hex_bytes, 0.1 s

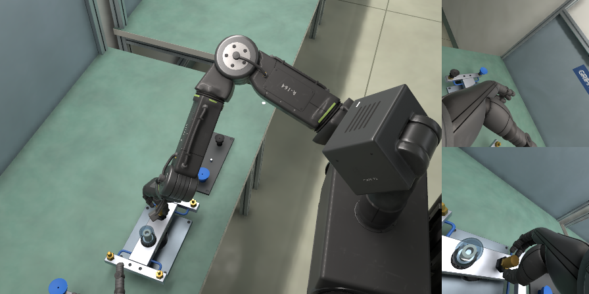R -148 1015 587, 8 100 -5, -72 9 69, 30, tips 12 18 105, 20 60 105, 5 60 105, -9 33 55, -18 33 50. L -215 808 309, -43 6 90, 81 -41 41, 81, tips 13 10 103, 18 -89 104, 3 -89 105, -11 -90 102, -24 -88 86. Base. Camera 1942, 1 79 61, 100 -1 0

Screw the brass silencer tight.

7FE7FC8088DC759591A398008008008008008008008008008008008008008008007FF80A806800800800000800800800800800800800800800800800800800800800800800800
